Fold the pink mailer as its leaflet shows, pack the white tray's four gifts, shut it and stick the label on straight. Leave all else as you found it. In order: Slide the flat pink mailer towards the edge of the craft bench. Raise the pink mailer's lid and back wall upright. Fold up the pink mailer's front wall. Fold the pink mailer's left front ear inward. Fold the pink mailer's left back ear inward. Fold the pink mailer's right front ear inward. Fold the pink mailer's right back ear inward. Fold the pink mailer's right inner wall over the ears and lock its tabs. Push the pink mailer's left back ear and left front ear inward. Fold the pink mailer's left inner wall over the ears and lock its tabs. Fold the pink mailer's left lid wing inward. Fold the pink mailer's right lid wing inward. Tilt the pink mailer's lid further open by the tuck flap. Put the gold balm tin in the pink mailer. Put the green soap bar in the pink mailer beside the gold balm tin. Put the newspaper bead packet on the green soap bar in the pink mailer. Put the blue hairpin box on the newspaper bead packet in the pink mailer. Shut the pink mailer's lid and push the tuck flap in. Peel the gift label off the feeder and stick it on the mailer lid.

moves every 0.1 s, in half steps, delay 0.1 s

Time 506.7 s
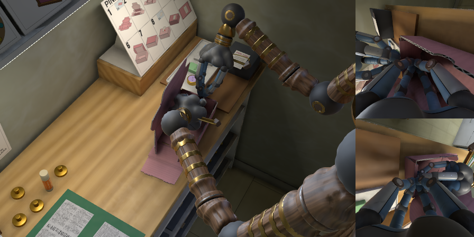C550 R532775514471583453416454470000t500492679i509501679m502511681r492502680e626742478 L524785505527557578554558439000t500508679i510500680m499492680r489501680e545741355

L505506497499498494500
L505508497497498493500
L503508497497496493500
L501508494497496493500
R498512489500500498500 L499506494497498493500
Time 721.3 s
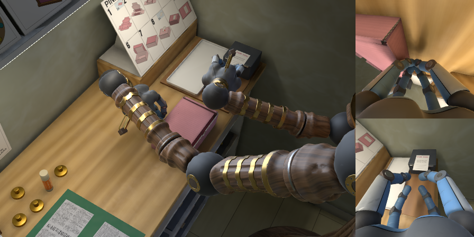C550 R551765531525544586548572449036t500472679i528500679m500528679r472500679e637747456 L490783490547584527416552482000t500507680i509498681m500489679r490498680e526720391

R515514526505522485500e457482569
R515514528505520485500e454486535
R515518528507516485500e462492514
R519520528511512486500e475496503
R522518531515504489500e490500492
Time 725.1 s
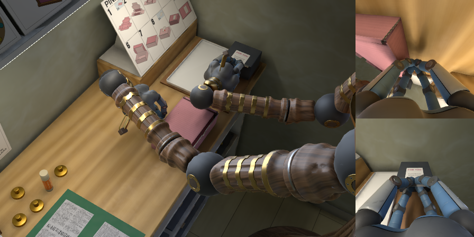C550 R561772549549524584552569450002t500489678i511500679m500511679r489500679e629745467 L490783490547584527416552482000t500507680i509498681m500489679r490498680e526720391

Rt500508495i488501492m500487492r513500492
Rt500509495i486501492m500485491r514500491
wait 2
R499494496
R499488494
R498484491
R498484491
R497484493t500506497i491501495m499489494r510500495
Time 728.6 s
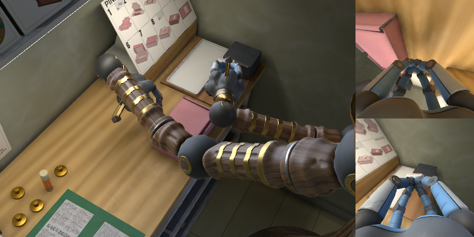C550 R549754524513523596568569474002t500489678i511500679m500511678r489500678e643748440 L486777493545587520414549482000t500507680i509498681m500489679r490498680e520712398

hold
R502498500
Re497500514
hold
hold
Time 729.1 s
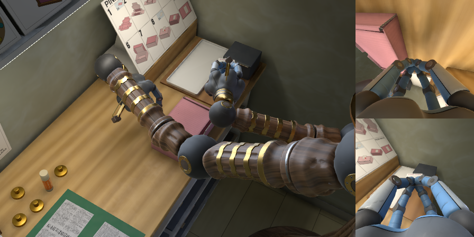C550 R549754524514523596568569474002t500489678i511500678m500511678r489500678e643748442 L486777493545587520414549482000t500507680i509498681m500489679r490498680e520712398

hold
Re495500513
hold
hold
hold
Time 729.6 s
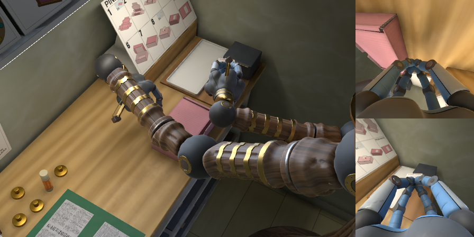C550 R549754524513523596568569474002t500489678i511500678m500511678r489500678e643748444 L486777493545587520414549482000t500507680i509498681m500489679r490498680e520712398

hold
Re496500511
hold
hold
hold
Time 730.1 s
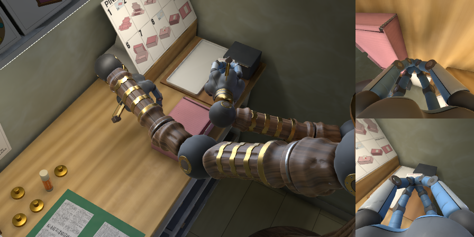C550 R549754524513523596568569474002t500489678i511500678m500511678r489500678e643748445 L486777493545587520414549482000t500507680i509498681m500489679r490498680e520712398

hold
Re496500511
hold
hold
hold
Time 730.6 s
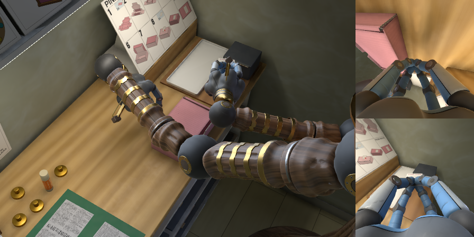C550 R549754524514523596568569474002t500489678i511500678m500511678r489500678e644748446 L486777493545587520414549482000t500507680i509498681m500489679r490498680e520712398

hold
Ri492502496r511499493e496500509
hold
hold
hold
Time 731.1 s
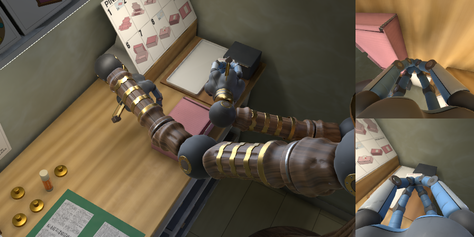C550 R549754524513523596568569474002t500489678i512500679m500511678r489500678e644748448 L486777493545587520414549482000t500507680i509498681m500489679r490498680e520712398

hold
Re496500509
hold
hold
hold
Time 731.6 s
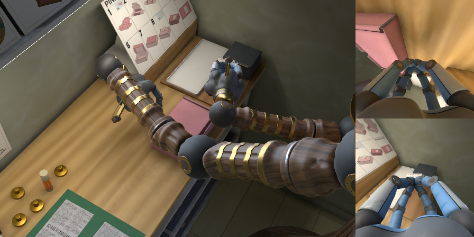C550 R549754524513523596568569474002t500489678i511500679m500511678r489500678e644748449 L486777493545587520414549482000t500507680i509498681m500489679r490498680e520712398

Re496500507
hold
hold
Re494500507
R499498494500496500500 L502496498498500500500t500476484i464502474m500533476r535502474
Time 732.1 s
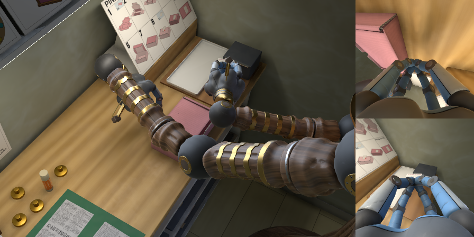C550 R549754524513523596568569474002t500489678i511500679m500511678r489500678e644748450 L486777493545587520414549482000t500507680i509498681m500489679r490498680e520712398

R491496474500482500500 L504488501494502501500t500487490i478502483m500522484r523502483
R488494461500472500500 L503480503491502504500t500503496i498502494m500503495r501501495
R487496454500468500500 L503478503489502504500t500511500i510502498m500492499r489501499
R486498452500466500500e546492542 L505480503489502504500t500511501m500491501r491500500
R484498452498466500500t500507496i490502495m500488493r513499492e542490544 L503480503489502504500t500507501r493500501
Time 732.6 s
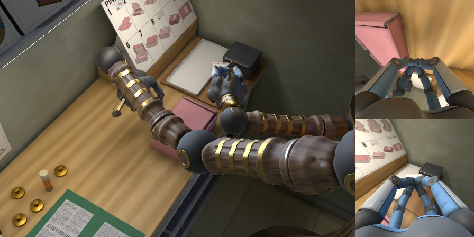C550 R545753517496523597571569487002t500489678i511500679m500511678r489500678e653748457 L486774493544589514413546481006t500513678i512500678m500487677r487500678e519709401

R481498453498466500500t500508495i489502493m500487492r515499491e537490538 L505482503489502504500i504500501
R481498453498466500500i488502493m500486492r516499491e535490536 L505482503491502506500
R483496454498466500500e533488538 L506484501491502506500
R483496454498466500500e531486537 L508486502490502508500
R481498453498466500500e529486537 L507486504492502510500
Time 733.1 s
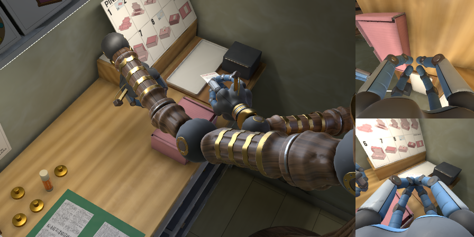C550 R539753503465525590573568509002t500489678i511500678m500511678r490500678e664745469 L487770494540592504411540478020t500519679i520500679m500480679r480500679e519704405

R479500455498466500500e525486536 L507488504492502510500
R479500457498466500500e523484536 L507488504492502510500
R479500457498466500500e521484537 L511488504492502510500
R479500457498466498500e519484537 L512490502492502510500
R477502456498466498500e516482538 L512492502492502509500
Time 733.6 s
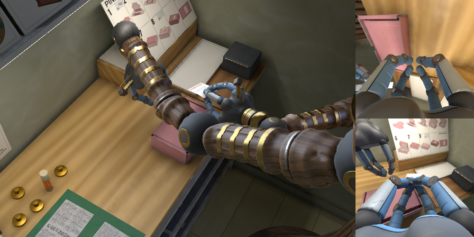C550 R532754491439527575567568530002t500489678i511500678m500511678r490500678e671740479 L489767496531595496407529476020t500519679i520500679m500480679r480500679e520703408

R476506458498466500500 L512490502492502509500
R474508460500464500500 L512490502492502510500
R478506467500470500500 L512492501492502509500
R490502481498482500500 L506496499495500505500
R497498493
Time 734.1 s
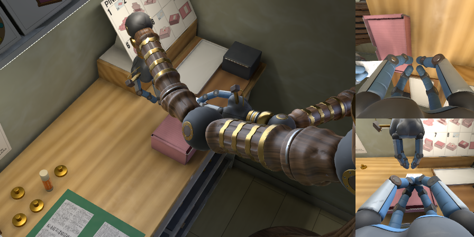C550 R525755479420529553556567548002t500489678i511500678m500511678r490500678e675736489 L492765497522597488405519476020t500519679i520500679m500480679r480500679e522701412

Rt500506497i492502496m500489494r513499492
Rt500505498i493502497m500490495r512499493
R500502498t500505497 L505496495500500498500
R496510499500500498500 L518496492497500495500
R492518500499498496500 L530496486496498491500
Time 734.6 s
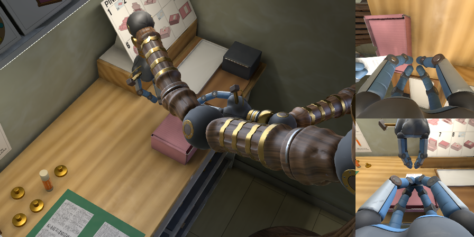C550 R524756478419529550555568549002t500489678i512500679m500511679r490500678e675735490 L492765497522597487405518476020t500519679i520500679m500480679r480500679e523701412

R492520500497498495500 L534496485494498489500
R492520498497498495500 L534498483494498491500
R494520499497500495500 L532500482494500491500
R494522499497500495500 L531502480494500489500e493498496
R492522500497498495500 L529502480494500491500e480494490
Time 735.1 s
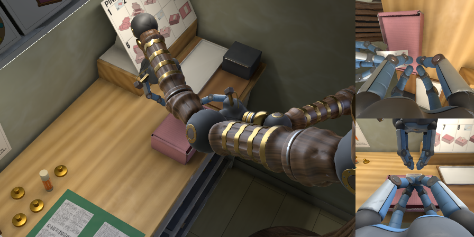C550 R522762479419534549557566548002t500488678i511500679m500511679r490499678e674736489 L501765493530594482407525474020t500519679i520500679m500480679r480500679e525704411

R492518500497498495500 L523504480494500491500e480492490
R496510499 L513502488e488492498
hold
hold
hold
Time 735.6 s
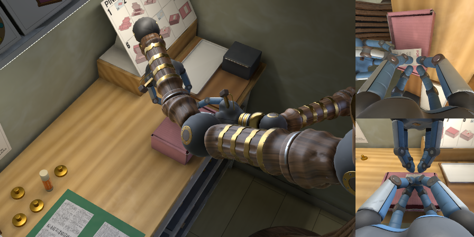C550 R520766479420537547559566548002t500488678i511500679m500511679r490499678e673737488 L506766490536591479408529472020t500519679i520500679m500480679r480500679e522704409

R502502498500502500500
R504504499
R504506499500504500500
R504506499
R502504498502502500500
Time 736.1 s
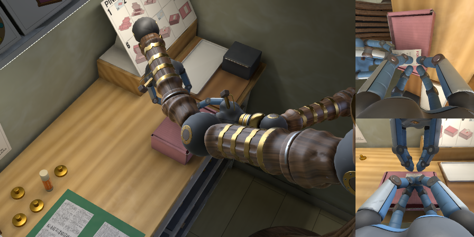C550 R521767480421537548559566546002t500488678i512500679m500511679r490499678e673737488 L506766490536591479409530472020t500519679i520500679m500480679r480500679e522704409

hold
hold
R501498496
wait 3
R501498496
Ri492503495
hold
